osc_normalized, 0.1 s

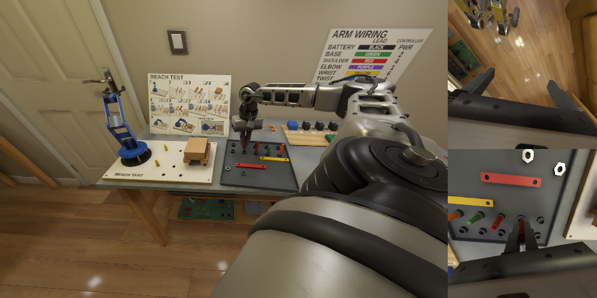R 368 -502 66, 0 0 -100, 59 80 0, 11. L 236 327 343, 0 0 -100, 0 100 0, 110. Base. Head -48 40. Camera 96 -64 453, 51 -57 -64, -75 -67 0

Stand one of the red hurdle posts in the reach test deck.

[0.064, 0.060, 0.081, -0.004, 0.003, -0.023, 1.00, 0.000, 0.000, 0.000, 0.000, 0.000, 0.000, -1.00, 0.000, 0.000, 0.000, 0.000, 0.000]
